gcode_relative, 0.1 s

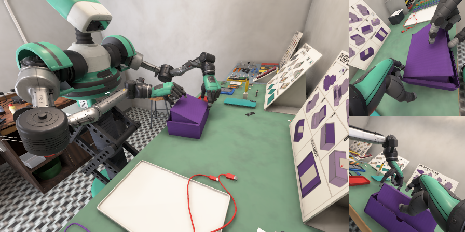R 468 43 114, 55 37 -75, 74 19 64, 26, tips 16 17 124, 15 73 125, 7 43 75, -10 40 66, -22 39 60. L 565 135 59, -16 -3 -99, -55 83 6, 48, tips 15 -4 124, 14 -90 125, 6 -43 74, -10 -41 66, -21 -39 59. Base. Camera 696 -570 395, -35 80 -49, 93 36 -8

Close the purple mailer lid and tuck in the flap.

T1 G91 G1 X0.0 Y0.1 Z-1.3 A-0.1 B0.1 C0.2 S20.8
T1 M100 (thumb) 0.0 1.4 -0.4
T1 M100 (index) 0.0 -1.6 -0.5
T1 M100 (middle) 0.0 0.0 -1.0
T1 M100 (ring) 0.0 -0.1 -1.0
T1 M100 (little) 0.8 0.0 -1.6
T2 G91 G1 X0.0 Y0.0 Z0.0 A0.0 B0.0 C0.0 S47.1
